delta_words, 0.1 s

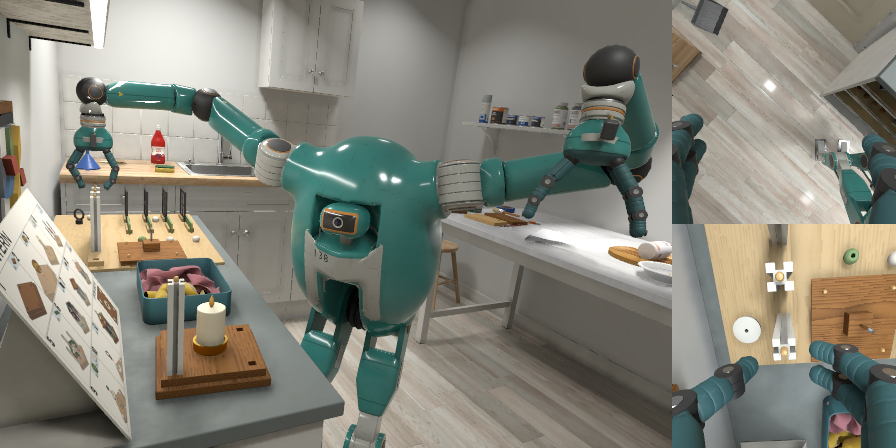R -623 238 1201, 0 100 0, 89 0 45, 42, tips 0 -30 145, 12 29 147, -12 29 147. L 387 113 672, -12 95 -27, -92 0 39, 126, tips 0 75 145, 12 -74 147, -12 -74 147. Base. Camera 451, 2 23 97, 100 -10 0

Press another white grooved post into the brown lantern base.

R down 4 tipaway 0 open 1t500501500i500500500m500500500 L right 0 B500500500
